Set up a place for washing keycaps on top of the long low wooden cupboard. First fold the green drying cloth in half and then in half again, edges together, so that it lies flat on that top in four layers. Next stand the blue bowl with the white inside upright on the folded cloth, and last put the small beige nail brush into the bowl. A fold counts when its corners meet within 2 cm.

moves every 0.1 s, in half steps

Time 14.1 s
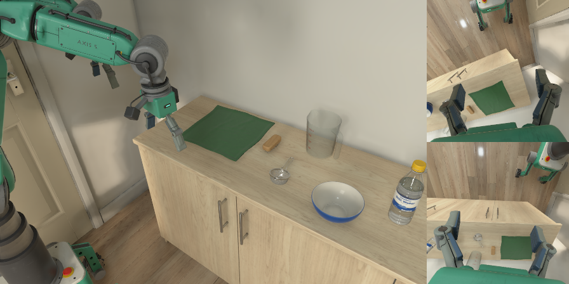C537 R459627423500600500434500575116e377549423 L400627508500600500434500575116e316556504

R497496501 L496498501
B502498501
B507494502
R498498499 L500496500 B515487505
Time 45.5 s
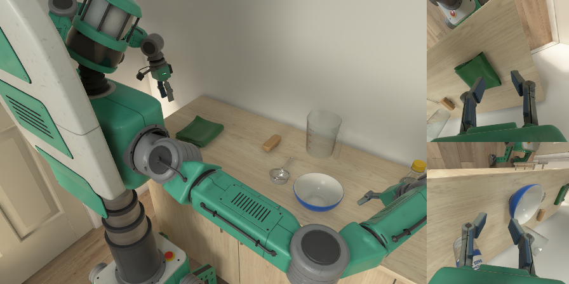C537 R591685408466581548452442566045e534642342 L439672559512599492442513580050e354586573

hold
R471496528
R449500554
R445510561
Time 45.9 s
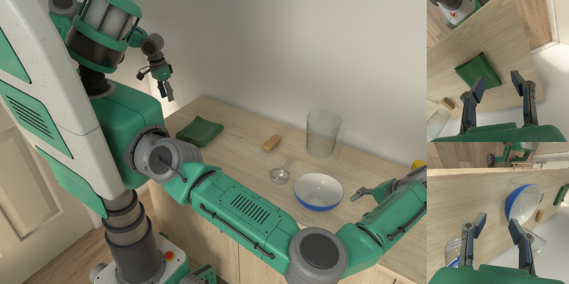C537 R588686412466581547452442566045e533643342 L439672558512599492442513580050e354586573

R452524553501500503500
R465540539
R476548527
R483546519
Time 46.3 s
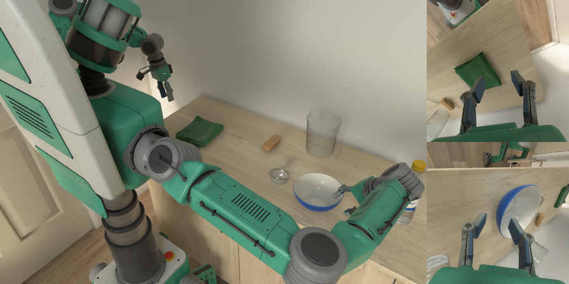C537 R579694423465581547453441566045e533643342 L439672559512599492442513580050e354586573

R487534514
R491516507501500498500
hold
hold
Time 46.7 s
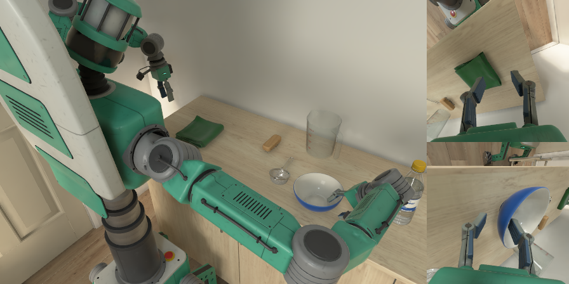C537 R577700425465581547452441565045e533642342 L439672559512599492442513580050e354586573

R498496499500500500460
R498496499500500500460
R498496499500500500460
hold
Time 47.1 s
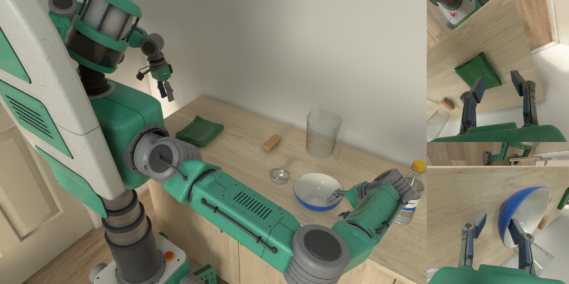C537 R577700425465581548453441565043e534642342 L439672559512599492442513580050e354586573

R496496499500500500460
R496496499500500500475
R498496499
hold
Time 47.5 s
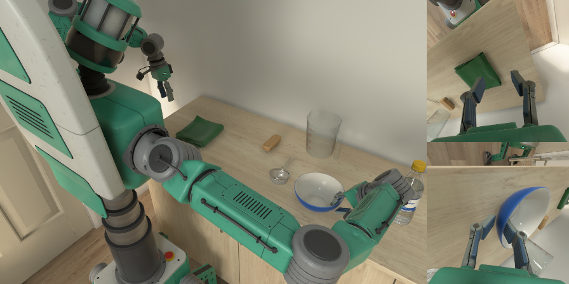C537 R577699425465581548453441565013e534642342 L438672559512599492442513580050e354586573

R498494499
R498478499
R496456499
R496426501
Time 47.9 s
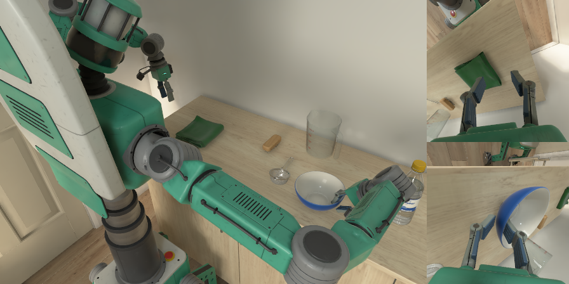C537 R577696424465581547452442566013e533642342 L439672559512599492442513580050e354586573

R496412501
R497438501
R498474499
hold
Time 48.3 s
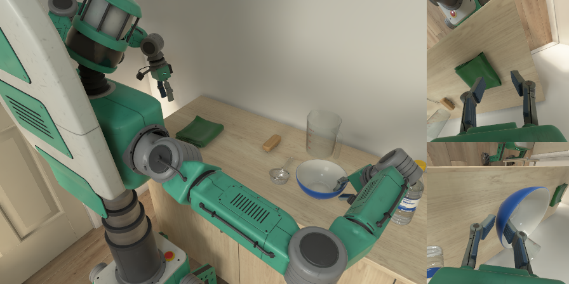C537 R577685424465581547452442566012e533642342 L438672559512599492442513580050e354586573

hold
R472468531502498501500
R447444560504496499500
R433438576503494499500
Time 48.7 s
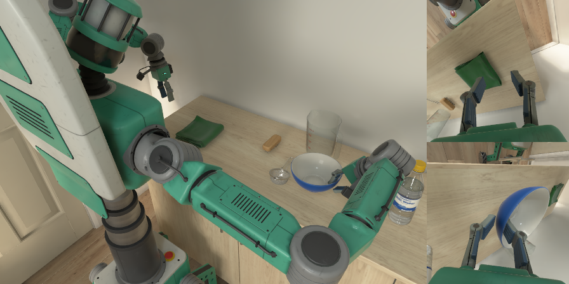C537 R572679431465581547451441565013e534641342 L439672558512599492442513580050e354586573

R431446577502494501500
R430454579504494501500
R430464579503494503500
R427474581501492503500
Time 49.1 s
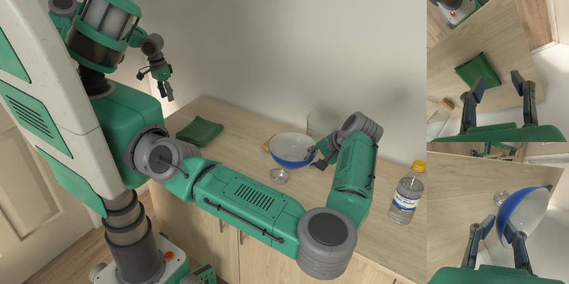C537 R558671447463581546449441562013e539633347 L439672559512599492442513580050e354586573

R427484582502492501500
R426490584502494501500
R426492584504494501500
R426494584504492501500
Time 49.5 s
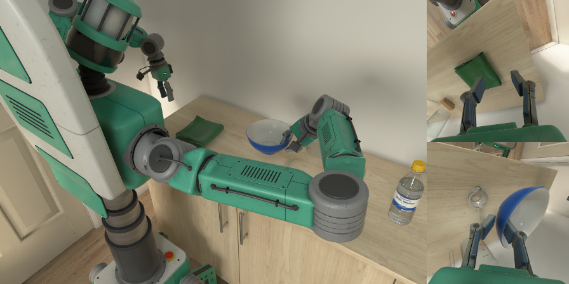C537 R544669463461581544446441560013e546620359 L439672559512599492442513580050e354586573

R427498582502492501500
R426498584502494501500
R426500584501494503500
R426502584501492503500
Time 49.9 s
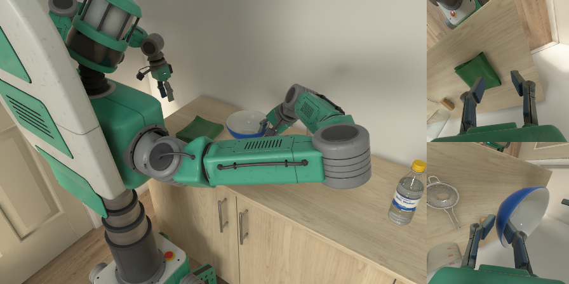C537 R527670484459581542442441557013e551607378 L439672559512599492442513580050e354586573

R428506585502492501500
R429510583502494501500
R429512583504494501500
R429516583504494501500e494488614
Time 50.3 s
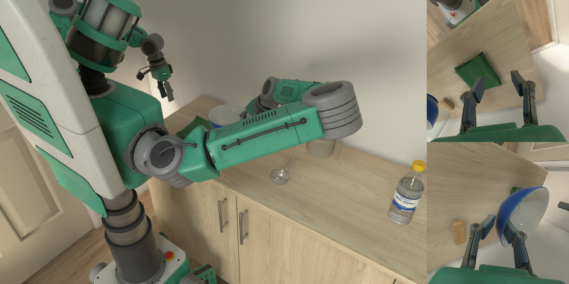C537 R512673501456581539440441554013e551598403 L439672559512599492442513580050e354586573

R429518583502494501500e489500615
R429522583502492501500e485508616
R431524582502492501500e480514612
R434530579504494501500e475522608
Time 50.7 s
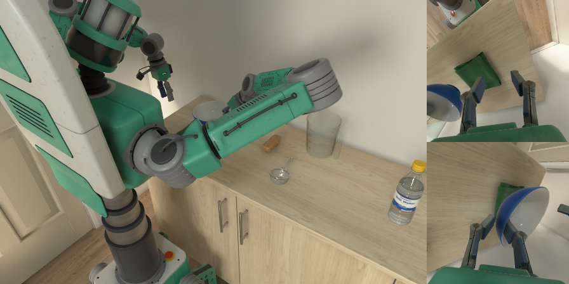C537 R497679519454581536437442551013e547597427 L439672559512599492442513580050e354585573

R436538573504494501500e471530600
R445548561e473538588
R458554549e477542572
R476546527e489540545
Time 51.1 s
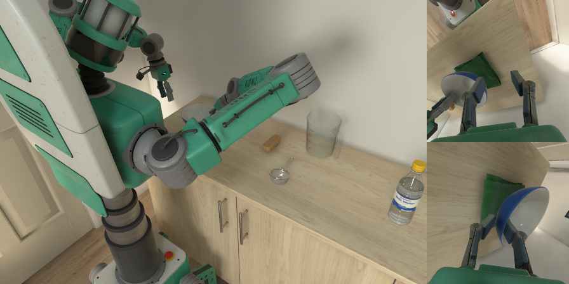C537 R485689533453581535435441549013e541603446 L438672559512599492442513580050e354586573

R493536508502500501531
R503518499
R501504496
hold
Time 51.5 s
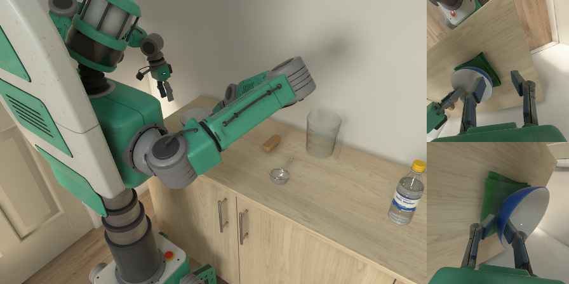C537 R484695534453581536435441548013e540606449 L438672559512599492442514580050e354586573

hold
hold
R502494494
R513466488
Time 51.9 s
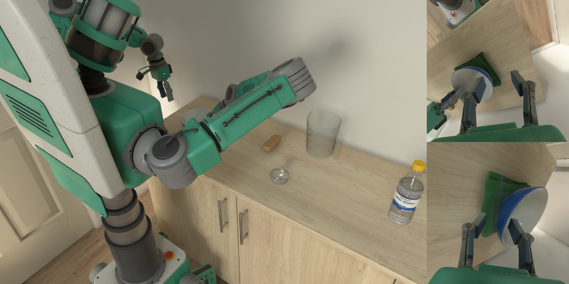C537 R484694534453581536435441548044e541606449 L438672559512599492442514580050e354586573

R524436479
R531420473
R528424474
R519452483
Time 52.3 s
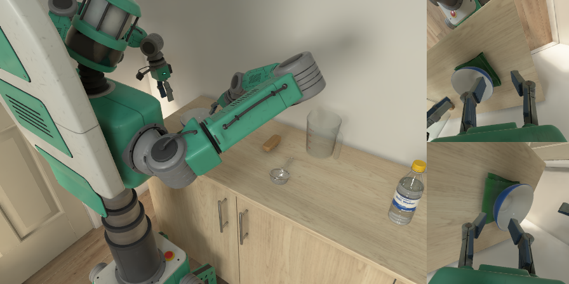C537 R490680529453581536435441548044e544599439 L438672559512599492442514580050e354586573

R505482493
hold
R498498499
hold
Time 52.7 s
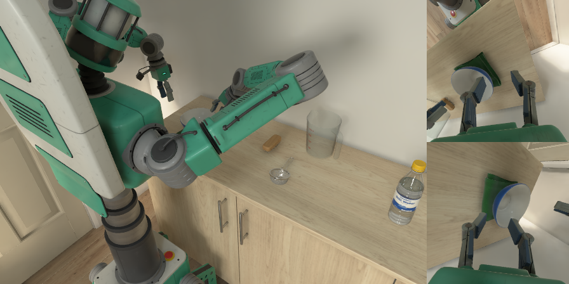C537 R491678529453581536435441548044e544598437 L438672559512599492442514580050e354586573

hold
R501498498
R503500497
hold
hold
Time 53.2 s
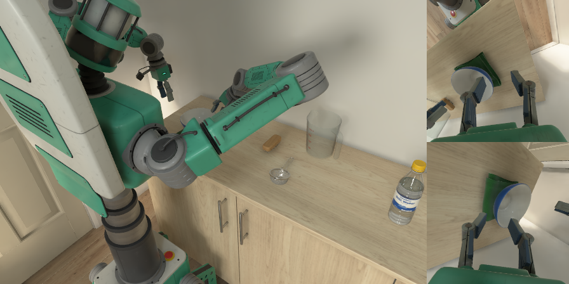C537 R491678529453581536435441548044e544598437 L438672559512599492442513580050e354586573

hold
R543498485491502488503e501494492
R588498473483502477507e499482485
R609498468478502473500e496476486
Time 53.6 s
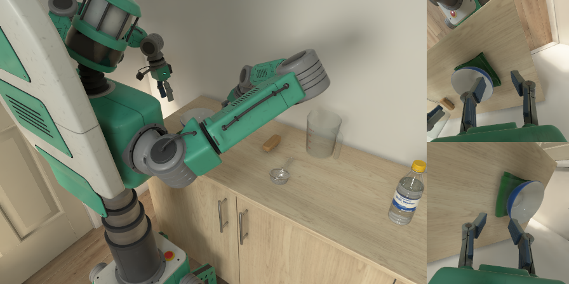C537 R503679525462588530430452553045e544596435 L438672559512599492442514580050e354586573

R607500467478504473510e491476495
R606502469476504471500e489480502
R604508469476502471503
R597520470476502471500
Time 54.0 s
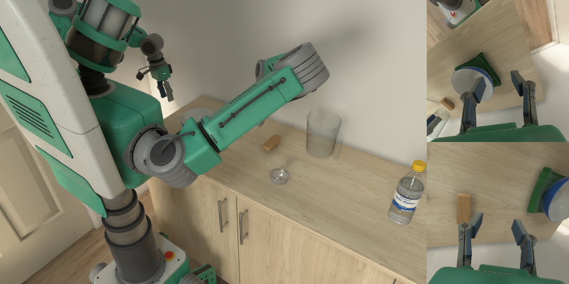C537 R526681519481597515424476561057e542591434 L438672559512599492442513580050e354586573

R588534473476504472503
R573548479478504473500
R557554482481502476500
R532536488489500483500
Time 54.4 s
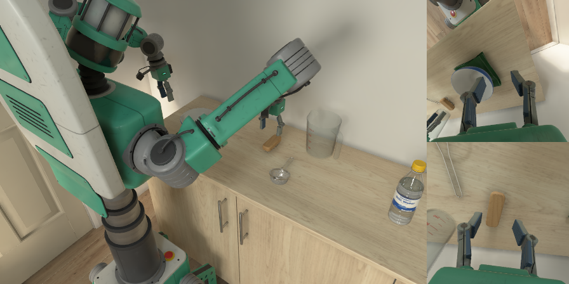C537 R539690516497600502423497564060e539592441 L438672559512599492442513580050e354586573

R510512495
hold
R499496497
R501502498e506512502
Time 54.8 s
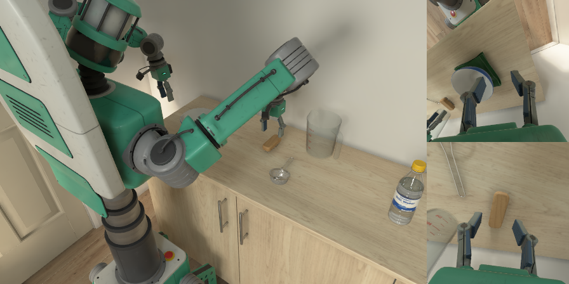C537 R541692515500600500423500564060e538592443 L438672559512599492442513580050e354586573

R504530495e510528508
R508558490e510538514
R505562491e509540518
R501544496
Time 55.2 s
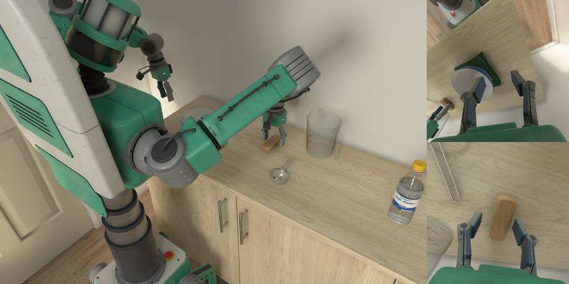C537 R542703514500600500423500564060e540598444 L438672559512599492442513580050e354586573

R498520499
R499506497
hold
R499496497500502500460
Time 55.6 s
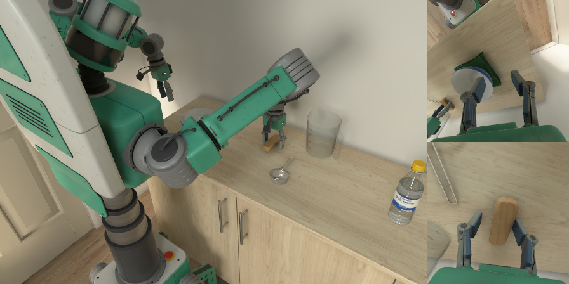C537 R542705514500600500423500564060e540600445 L438672559512599492442513580050e354585573

hold
R498496499500500500500
hold
hold
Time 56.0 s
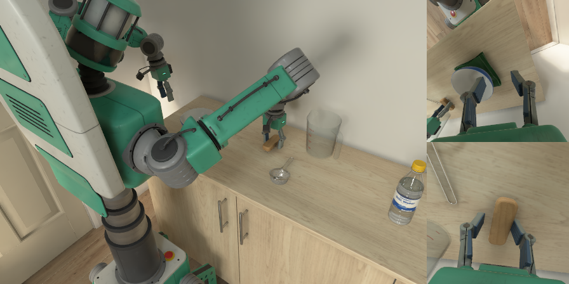C537 R542705514500600500424500565040e540599445 L438672559512599492442513580050e354585573

hold
hold
hold
R501490498
R501458498
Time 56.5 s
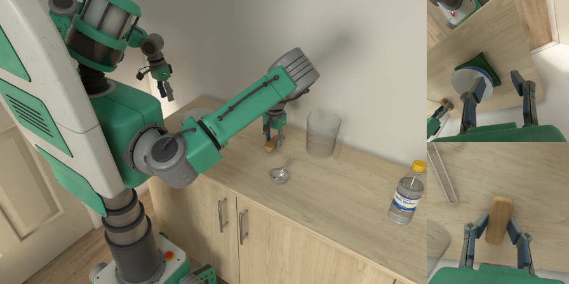C537 R542704514500600500424500565036e540599445 L438672559512599492442513580050e354585573

R499420497
R498400499e494460475
R498408499
R499444497
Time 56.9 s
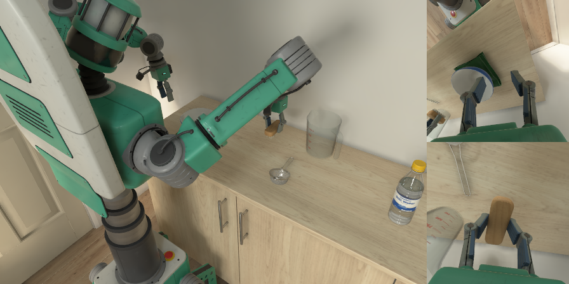C537 R542687514500600501424500565036e539590440 L438672559512599492442513580050e354586573

R499478497
hold
hold
R463476515
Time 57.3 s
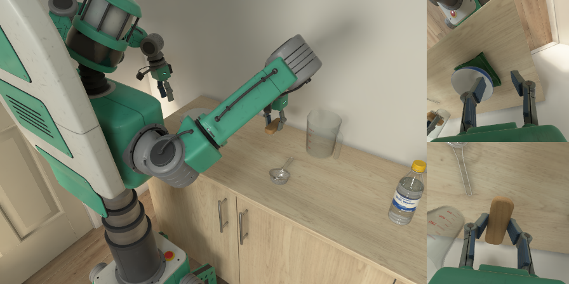C537 R542684514500600500424500565036e539589439 L438672559512599492442513580050e354586573

R426456531
R405456541e462476542
R401474540e465490547
R401490542
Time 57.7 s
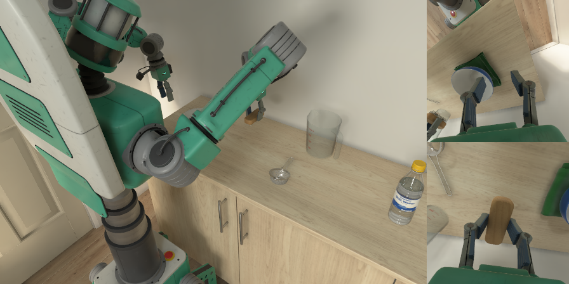C537 R521677523501600500424501565036e531583446 L438672559512599492442513580050e354586573

R401494542
R401494542
R401496542e453506556
R401498542e453512556
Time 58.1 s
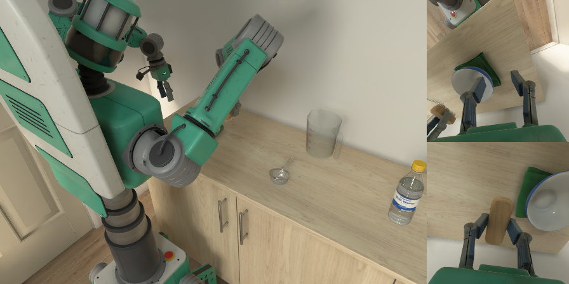C537 R503677531501600500424501565036e520582458 L438672559512599492442513580050e354586573

R403498540
R403496540
R401500540
R409516536e448528552
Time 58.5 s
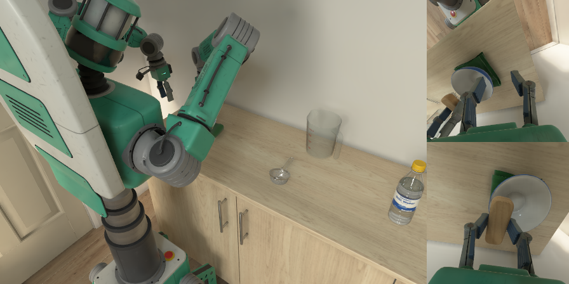C537 R479678541501600500424501565036e506583469 L438672559512599492442514580050e354586573

R422538530
R453562520
R478576507
R496566501
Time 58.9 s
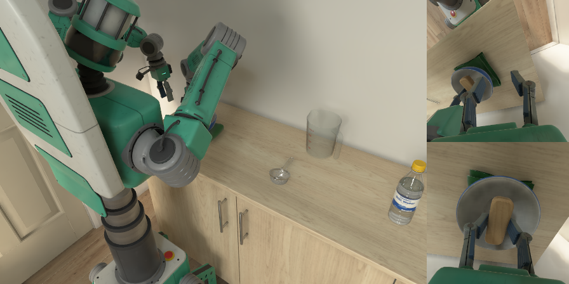C537 R469690545500600499424501565036e499591478 L438672559512599492442514580050e354586573

R501544498502498501516
R501520496
hold
hold
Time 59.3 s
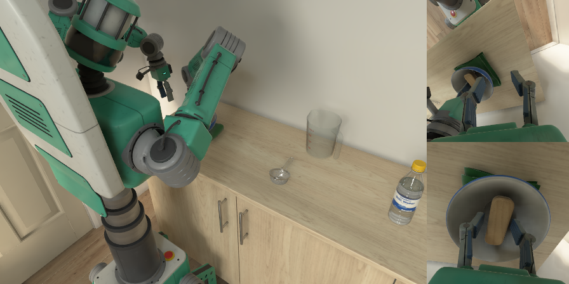C537 R469696545500600500423500564052e498595480 L438672559512599492442514580050e354585573

R501490498
R501456498e507488492
R501420496e509468480
R503404484e511452470
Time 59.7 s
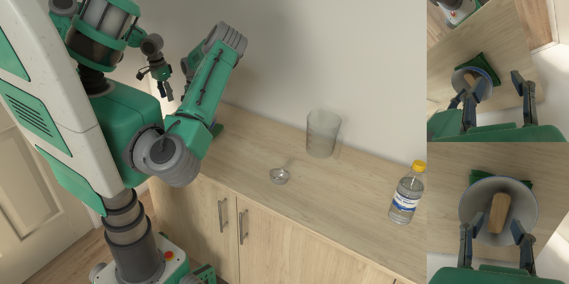C537 R470685545500600500423500564052e499590477 L438672559512599492442514580050e354586573

R506406470e513448462
R511416451e520444454
R517430434
R520438424
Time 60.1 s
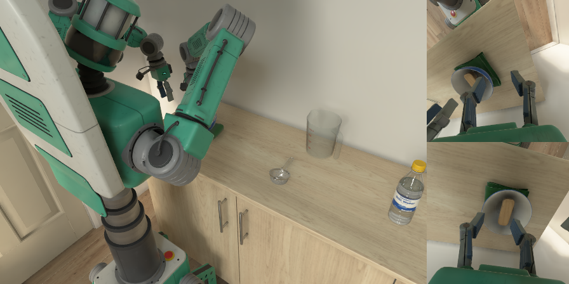C537 R472670536500600501423500564052e504577466 L438672559512599492442514580050e354585573

R518446426
R510466453
R504486482
hold
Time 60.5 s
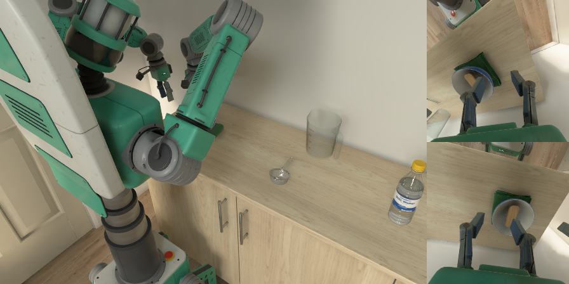C537 R474663526500600501423500564052e507569457 L438672559512599492442514580050e354586573

hold
hold
hold
hold
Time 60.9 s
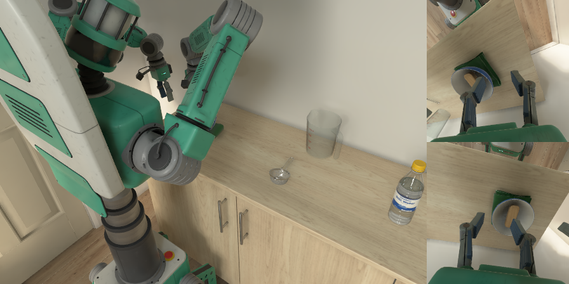C537 R474663526500600500423500564052e507570458 L438672559512599492442514580050e354586573

hold
hold
hold
hold
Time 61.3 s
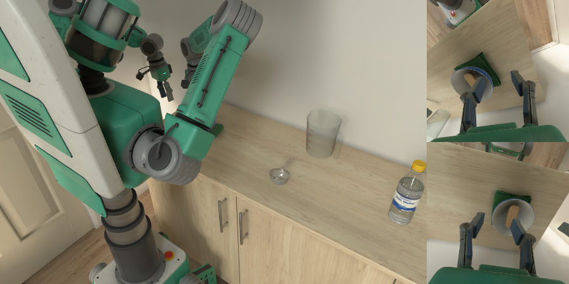C537 R474663526500600500423500564052e507570458 L438672559512599492442514580050e354586573

done
